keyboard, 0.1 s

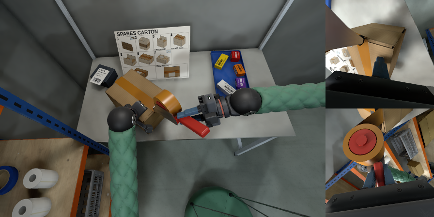R 37 515 212, -95 30 -13, 32 87 -37, 22. L -143 636 301, 7 84 54, -73 41 -54, 0. Base. Camera 845, -5 90 44, 100 6 0

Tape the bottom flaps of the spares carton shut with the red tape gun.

R> d3 w1 k1 q2 x21
